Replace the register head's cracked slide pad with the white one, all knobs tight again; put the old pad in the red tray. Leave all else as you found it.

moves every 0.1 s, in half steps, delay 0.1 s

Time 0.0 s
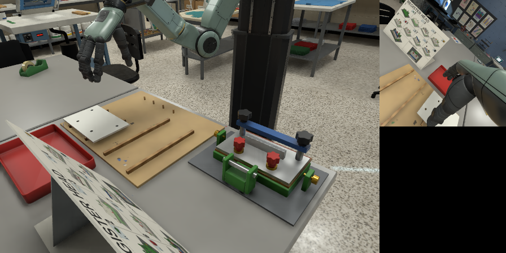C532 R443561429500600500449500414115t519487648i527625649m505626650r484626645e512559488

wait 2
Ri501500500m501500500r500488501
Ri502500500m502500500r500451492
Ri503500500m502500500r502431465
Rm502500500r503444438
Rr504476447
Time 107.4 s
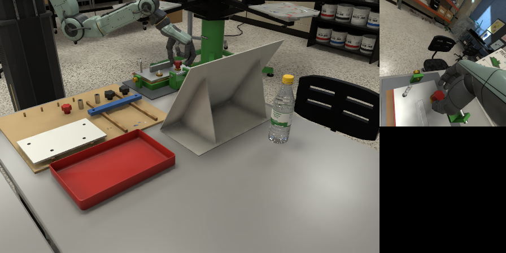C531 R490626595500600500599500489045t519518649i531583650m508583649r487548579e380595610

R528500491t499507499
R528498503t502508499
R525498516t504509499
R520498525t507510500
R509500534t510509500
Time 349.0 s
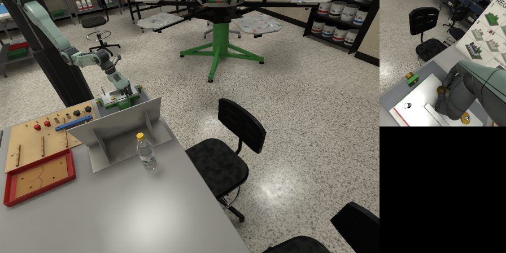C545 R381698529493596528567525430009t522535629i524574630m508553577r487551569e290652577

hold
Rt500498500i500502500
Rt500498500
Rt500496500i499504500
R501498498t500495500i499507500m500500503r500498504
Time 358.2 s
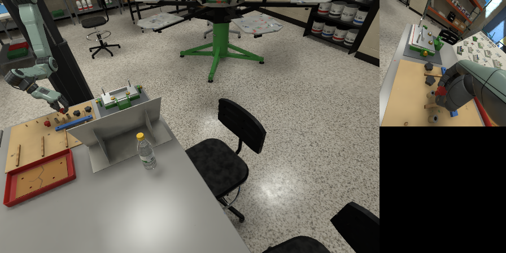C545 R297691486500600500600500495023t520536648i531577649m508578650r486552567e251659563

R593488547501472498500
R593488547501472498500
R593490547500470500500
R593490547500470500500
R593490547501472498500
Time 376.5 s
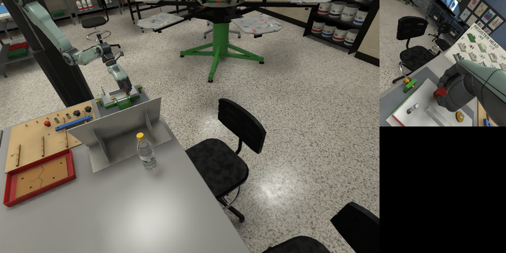C545 R382692531500600501558500418020t514536647i531573649m509578650r487550569e285658587

R497498498499560502500t513531488m498481492r500502499
R497498498499560502500
R497498498500560503500t515531489
R494498498502560501500t517531489
R494498498502558501500
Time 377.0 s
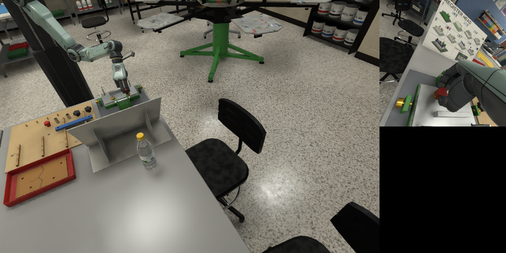C545 R383692531501600500506500400019t511537647i532572649m507578650r487552568e295653589

R493498499500538503500t519531488
hold
Rt522530489
hold
R497498500500500500500t523530489
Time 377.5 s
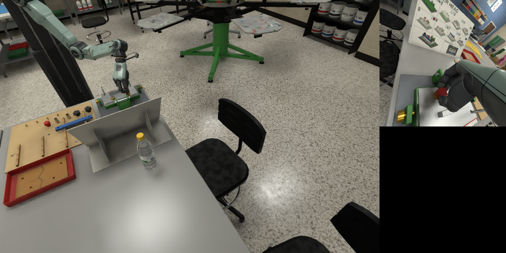C545 R383692531500600499486499401019t511537647i532572649m508578650r487552568e301649588

hold
Rt524531488
hold
R500500500500500500500
hold
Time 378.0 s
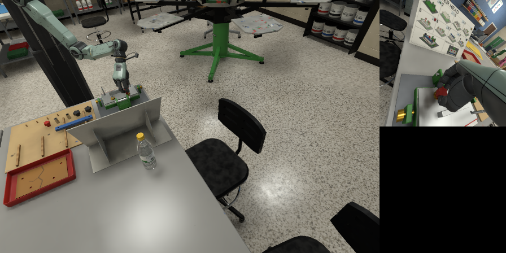C545 R383692531501600499488499401019t512537647i532572649m507578650r487552568e301649588

hold
Rt523531487i496488495
Rt519530488m499482492
R497498500502506501500t511514497i498494498m500491497
R494498498502510501500t500500501i501500500m501500500
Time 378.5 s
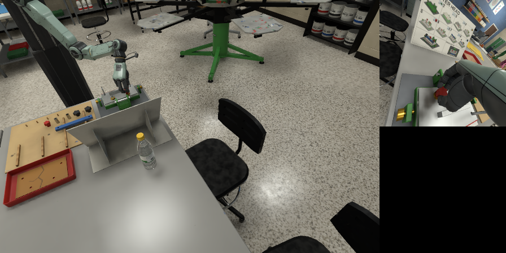C545 R383692531501600499489499401020t513537647i532572649m507579650r487552568e301649588

R491498498502510501500t500499500
Ri500501500m500501500
R493500499502504501500t502500499i499502500
Rt501499500i499502500m499501500
Rt502495500i499506500m500504500r500499501
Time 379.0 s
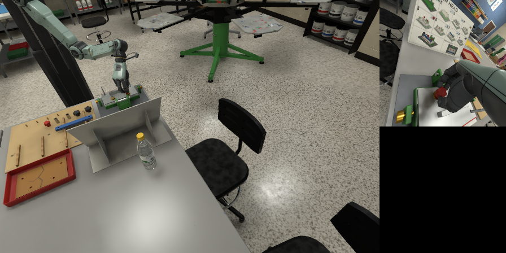C545 R382692530500600500485500401025t513534647i533575649m507580650r487552568e301649588

Rt504491501i499511500m500508500r500498505
R500488500t505490501i498513500m501509500r500499506
R500468500t504499501i499504501m501501500r500499507
R489458494t502500500i499501500m501500499r500499506
R471462488500498500500t502499500i500501500m500501499r500498505
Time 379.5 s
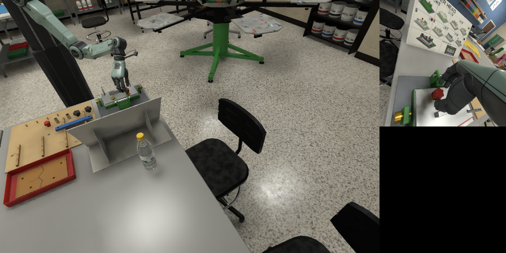C545 R381686530500600500485500401042t518526649i531587650m508587650r487549576e302648587

R447476474500488500500i500502500m500502500r500499503
R424490461500476500500
R409498454500468500500
R403504452500464500500
R403506452500462500500
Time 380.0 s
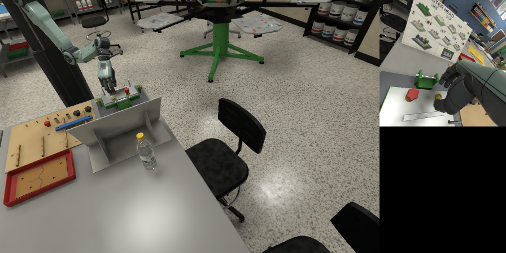C545 R363683521500600500504500400046t520524649i531589650m508589650r487548579e288656586

R403508452499464502500
R403508452499464502500
R404508451500464500500
R404506451500464500500
R401506451500464500500
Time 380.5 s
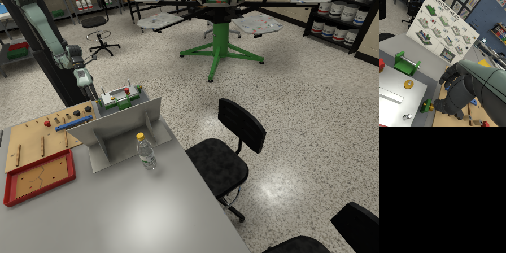C545 R336685507500600500539500408046t520524649i531589650m508589650r487548579e266664587

R401508451500464500500
R403508452499464502500
R403506452499464502500
R404506451500464500500
R404508451500464500500
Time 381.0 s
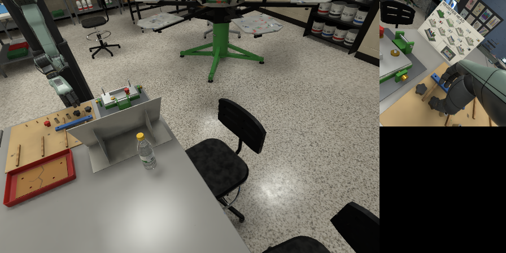C545 R309687493500600500569500428046t520524649i531589650m508589650r487548579e254666585

R403508449500464503500
R404506451500464503500
R404506453499466502500
R410506456500476500500
R420504460502490501500
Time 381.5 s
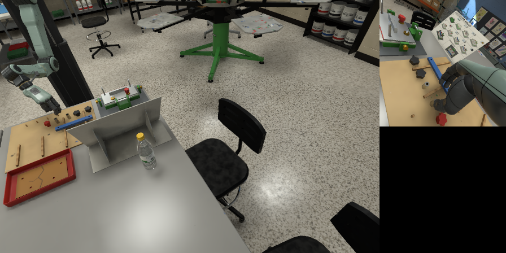C545 R282689480500600500589500454046t520524649i531589650m508589650r487548579e247662571

R435504467
R447504474
R467502484499500502500
hold
R498500499
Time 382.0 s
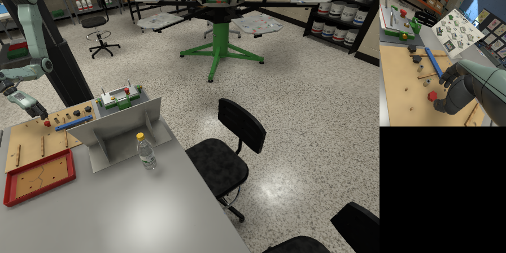C545 R268690472500600500590500457046t520524649i531589650m508589650r487548579e242659563

hold
hold
hold
hold
R506520502
R509540502
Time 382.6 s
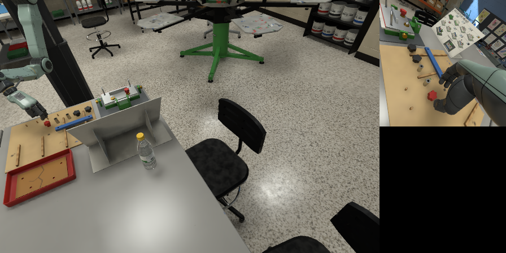C545 R268690472500600500590500457046t520524649i531589650m508589650r487548579e242659563

R506550502
R503550502
R502542501
R500530500t500502500i500498500m500498500
R500514500t500505500i500495500m500494500
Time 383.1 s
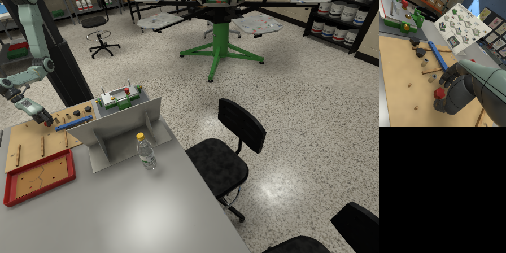C545 R269703473500600500590500457046t520524649i531589650m508589650r487548579e242660566

R500504500t500509500i500492500m500491500
Rt500510500i500490500m500490500
Rt500510500i500490500m500494500
Rt500503500i500495500m500494500
Rt500501499i500499499m500497499
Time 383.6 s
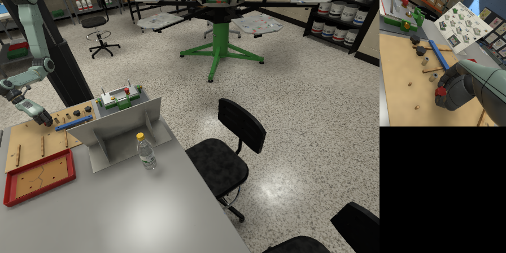C545 R269704473500600500590500457025t520534649i531577650m508579651r487548579e242660566

Rt500507498i499497499m500495498r500500498
Rt501514496i499495498m499494497r500500496
Rt501516496i499494498m499493497
Ri499493498m500492497r500500497
R500496500r500500497
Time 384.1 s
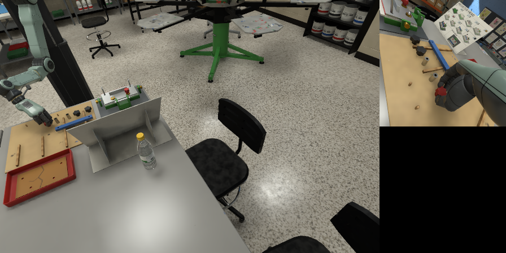C545 R269704473500600500590500457023t520535648i531576649m508577650r487549575e242660566

R502476501r500500497
R508458503r500501497
R523454510m499492497r500501497
R541462522
R565472533i499494499r500501497
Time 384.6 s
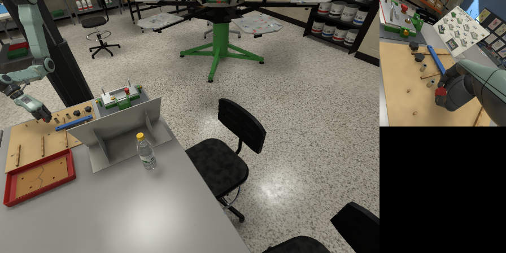C545 R273696474500600500590500457022t520535648i531575650m508577650r487550571e243660566

R585478544
R596482547501498498500
R599486549i499494498r500501499
R599486549500498500500
R596486549500498500500
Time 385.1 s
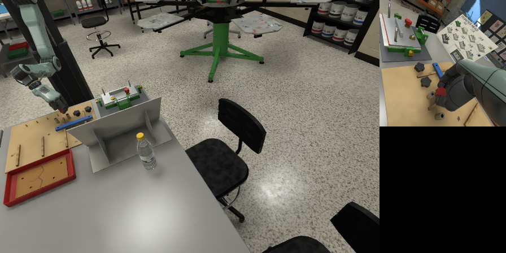C545 R297690487499600500590500457022t520535648i531575650m508577650r487551568e250663573

R596486549
R599486549501498498500
R599486549
R599484549500498497500
R597484551
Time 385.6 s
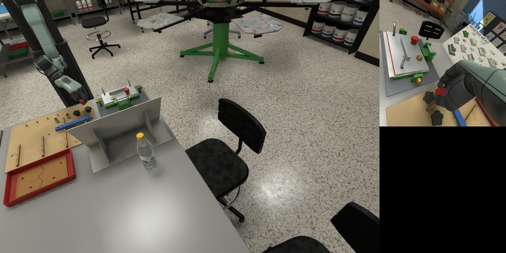C545 R324686501499600500591501459022t520535648i531575650m508577650r487551568e258664578

R596486549
R594486548501498498500
R593488547
R584498542
R570506534
